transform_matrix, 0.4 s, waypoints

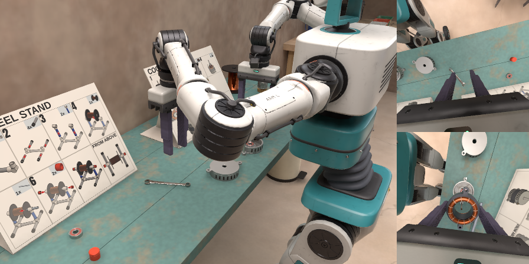R 312 -38 128, 0 0 -100, 99 12 0, 92. L 329 380 178, 0 0 -100, 4 100 0, 44. Base. Camera -172 991 618, 51 -73 -45, -82 -58 0
right matrix: -0.118 0.993 0.003 0.312 0.993 0.118 -0.001 -0.038 -0.001 0.002 -1.000 0.128; gripper: 0.092
left matrix: -0.999 0.041 -0.003 0.329 0.041 0.999 0.000 0.380 0.003 0.000 -1.000 0.178; gripper: 0.044
base: 0.000 0.000 0.000

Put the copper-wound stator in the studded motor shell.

right matrix: -0.117 0.993 -0.002 0.306 0.993 0.117 0.006 -0.006 0.006 -0.001 -1.000 0.116; gripper: 0.082
left matrix: -0.999 0.041 -0.002 0.329 0.041 0.999 -0.001 0.380 0.002 -0.001 -1.000 0.178
